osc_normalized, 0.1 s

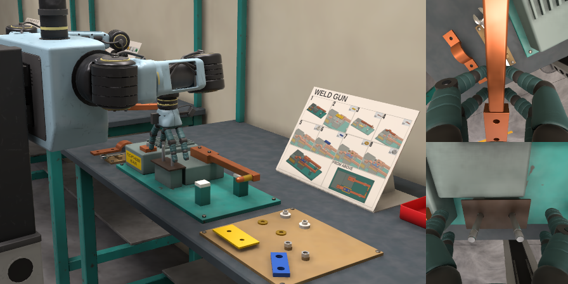R 434 106 99, 0 0 -100, -10 -99 0, 112, tips 19 -73 127, 19 73 127, -19 73 127, -19 -73 127. L 469 437 175, 0 0 -100, -59 -81 0, 17, tips 19 16 130, 19 -18 131, -19 -18 131, -19 16 131. Base. Camera -524 -1290 611, 60 75 -27, 78 -63 1

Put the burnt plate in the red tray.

[0.004, 0.003, -0.052, 0.000, 0.000, 0.000, -1.00, 0.000, 0.000, 0.000, 0.000, 0.000, 0.000, 0.000, 0.000, 0.000, 0.000, 0.000, 0.000, 0.000, 0.000, 0.000, 0.000, 0.000, 0.000, 0.96, 0.000, 0.000, 0.000, 0.000, 0.000, 0.000, 0.000, 0.000, 0.000, 0.000, 0.000, 0.000, 0.000, 0.000, 0.000]
